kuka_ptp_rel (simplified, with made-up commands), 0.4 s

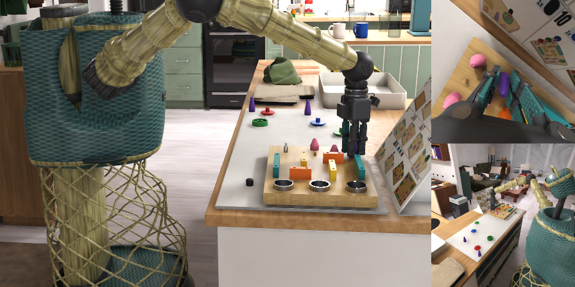R joints 131 40 31 91 -58 -64 9, 807 -367 69, 1 0 -100, 33 -94 1, 22. Torso joints 505. Base. Camera 577 -1916 562, -10 95 -30, 100 10 -2

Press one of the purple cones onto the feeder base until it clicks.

PTP_REL {A1 -0.69, A2 -0.17, A3 -0.24, A4 -0.17, A5 -0.07, A6 0.72, A7 -0.08}
GRIP(0.2)
